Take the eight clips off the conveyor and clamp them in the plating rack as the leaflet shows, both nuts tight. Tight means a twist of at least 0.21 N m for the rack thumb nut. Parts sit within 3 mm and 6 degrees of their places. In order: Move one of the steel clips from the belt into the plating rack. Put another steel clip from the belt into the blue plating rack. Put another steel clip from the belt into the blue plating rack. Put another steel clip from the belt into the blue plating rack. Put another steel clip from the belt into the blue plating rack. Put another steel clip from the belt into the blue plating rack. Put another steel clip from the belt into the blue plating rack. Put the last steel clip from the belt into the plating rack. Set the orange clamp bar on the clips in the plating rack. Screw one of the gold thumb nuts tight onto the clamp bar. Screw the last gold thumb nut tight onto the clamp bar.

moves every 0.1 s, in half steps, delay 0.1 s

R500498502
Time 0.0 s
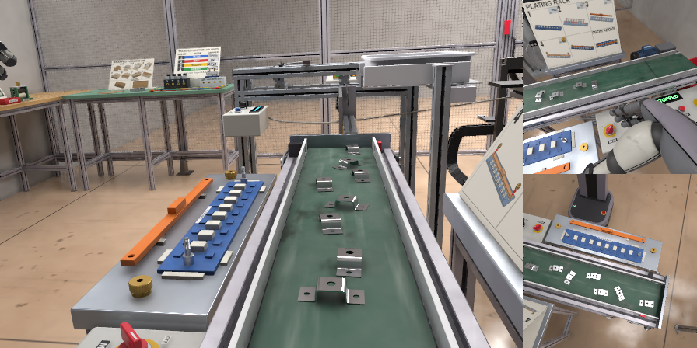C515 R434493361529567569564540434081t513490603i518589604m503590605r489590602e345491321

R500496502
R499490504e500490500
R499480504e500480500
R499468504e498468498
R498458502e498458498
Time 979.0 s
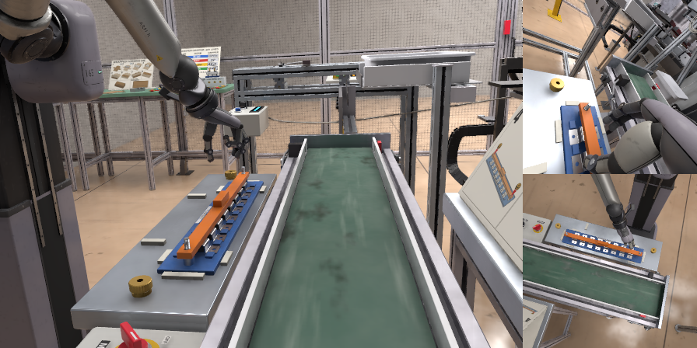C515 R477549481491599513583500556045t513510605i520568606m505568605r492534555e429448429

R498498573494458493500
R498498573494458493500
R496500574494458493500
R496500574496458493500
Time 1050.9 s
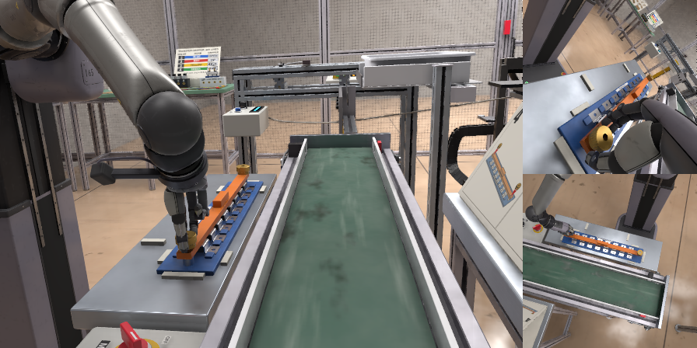C515 R470560398500600500497500600036t513515605i520564605m505564605r492534555e430476418

hold
Rt500505500i500495500m500495500
Rt500505500i500494500m500495500
Ri500494500m500495500
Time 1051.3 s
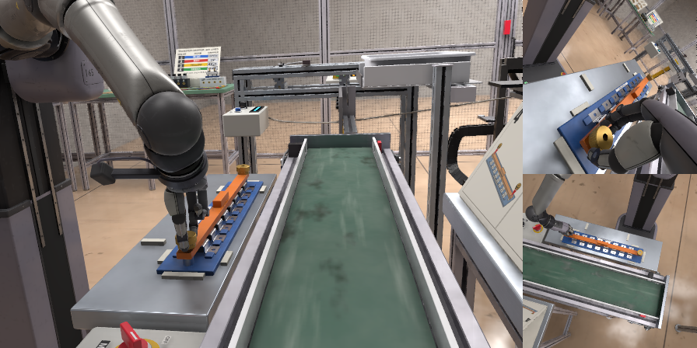C515 R470560398500600500497500600027t513519605i520559606m505559606r492534555e430476418

Rt500503499i499498499m500498499
Rt500510497i499496498m500496497r500500498
Rt501517495i499493497m499493496
R498498501500528500500t501517495i499492498r500500497e491482498
R499496502498572501500i499491498m500492498
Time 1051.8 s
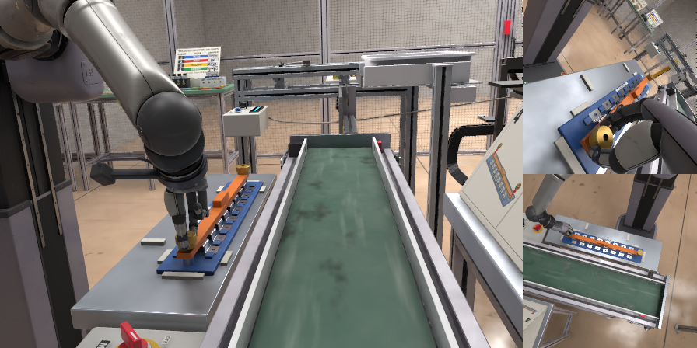C515 R470560398500600500498500600023t513521604i520558605m505557605r492534554e430476418

R499496502498608499500r500500498
R499496502499624498500t502515496r500500498
R499496502502628499500r500500498e434432479
R501498502502628499500
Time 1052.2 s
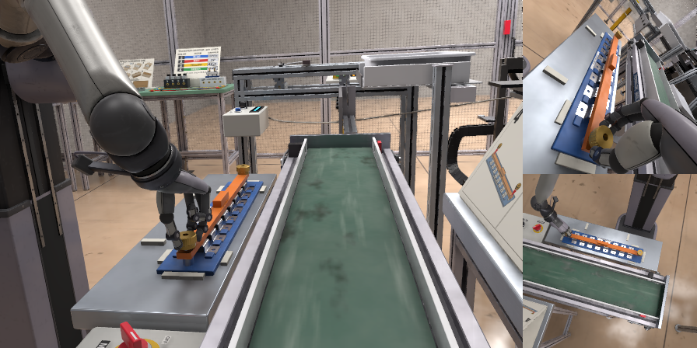C515 R470560398500600500559500581023t512522604i521557605m505557605r492534551e423465414

R501498502500628500500r500500498
R500498500500628500500
R498498501500624500500
R497500503501618502500t502517495r500501498e364572445
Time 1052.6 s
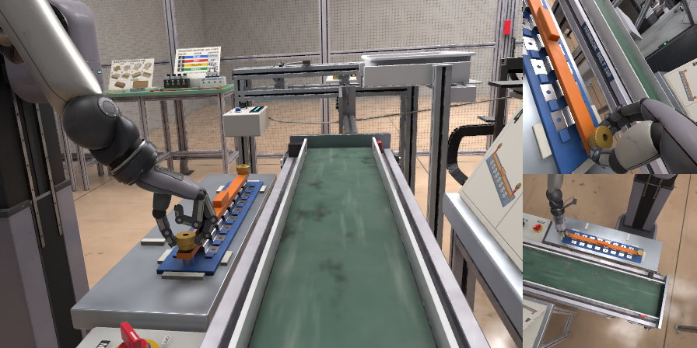C515 R470560398501600500599499513023t513521604i521556605m506556605r492534549e409457410

R499500504501610504500
R501498504499602502500
R501498502498596501500
R499498498498600501500t505515496i498492498r499501499
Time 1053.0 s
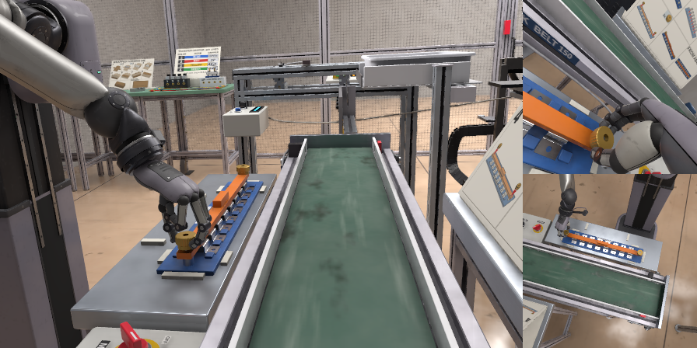C515 R470560398499600501585501447022t511522604i521557605m505557605r492535547e389471402

R499498498498612501500
R502498499496622501500
R502498501496626499500
R502498501498628499500
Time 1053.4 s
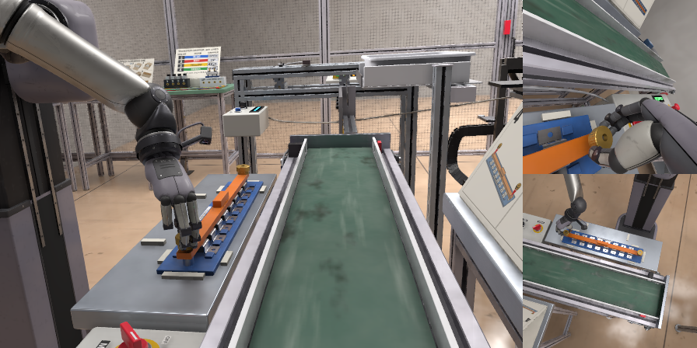C515 R469560398500600501531501405023t513521604i520556605m505556605r491536546e401471404

R500498500498628501500
R500498500498628501500
R500498500500628500500
R500498500500630500500
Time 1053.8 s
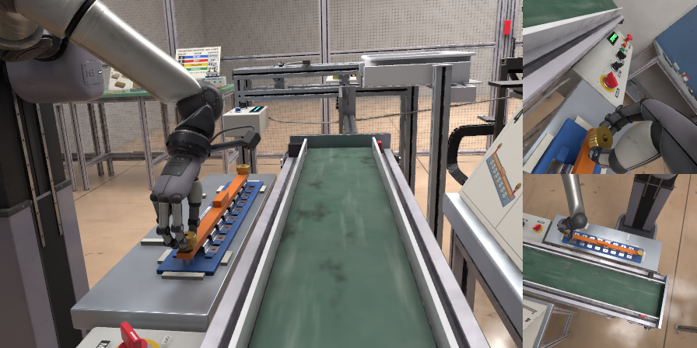C515 R469560398500600500453500412023t513521604i520556605m505556605r491536546e419470411

R500498500500630500500
R502498499500628500500
R500498500500628500500
R500498500500628500500
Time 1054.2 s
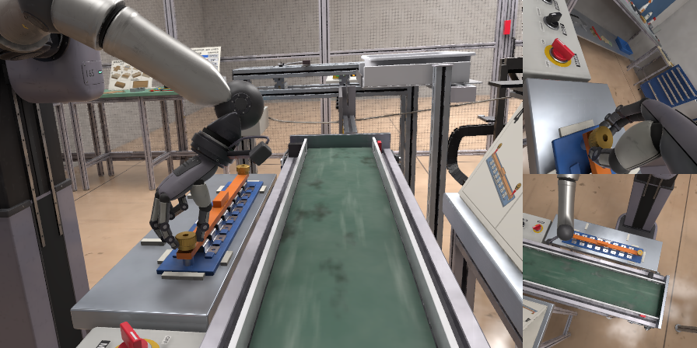C515 R470561398500600500404500473023t513521604i520556605m505556605r491536546e429477416

R499498498500630500500
R499498498498628501500
R499498498498628499500
R498498499498628499500
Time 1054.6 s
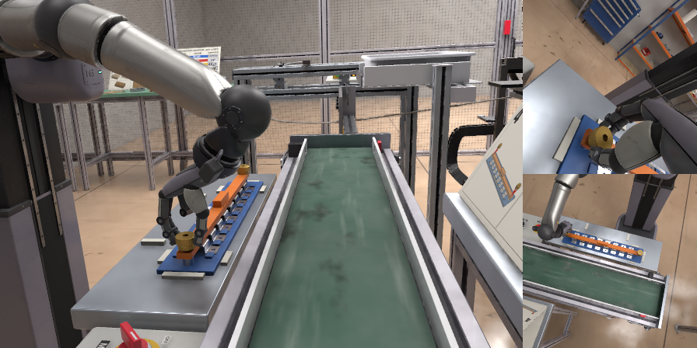C515 R470561398500600500414500551023t513521604i520556605m505556605r491536546e432486419

R498498499499628498500
R498498499500628500500
R498498499500630500500
R498498499500630500500
